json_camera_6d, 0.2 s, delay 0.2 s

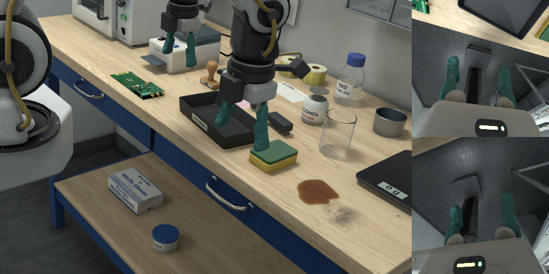R 55 -9 815, -10 87 49, 63 43 -64, 72. L -59 -182 1181, -9 87 49, 63 43 -64, 72. Camera 617, 10 -87 -49
{"right": {"position": [0.055, -0.009, 0.815], "rotation": [0.767, -0.244, 0.593, 0.634, 0.432, -0.641], "gripper": 0.072}, "left": {"position": [-0.059, -0.182, 1.181], "rotation": [0.768, -0.249, 0.590, 0.634, 0.431, -0.642], "gripper": 0.072}}

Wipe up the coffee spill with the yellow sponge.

{"right": {"position": [0.052, 0.011, 0.825], "rotation": [0.767, -0.246, 0.592, 0.634, 0.432, -0.642], "gripper": 0.072}, "left": {"position": [-0.062, -0.162, 1.191], "rotation": [0.768, -0.251, 0.589, 0.634, 0.430, -0.643], "gripper": 0.072}}
